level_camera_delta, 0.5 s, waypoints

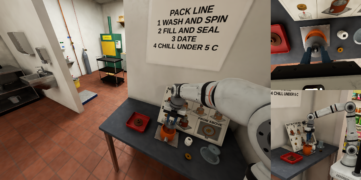R 223 456 389, 0 100 0, 89 0 -46, 27. Base. Camera 609, 0 51 86, 100 0 0

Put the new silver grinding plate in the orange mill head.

R500506499500500500473
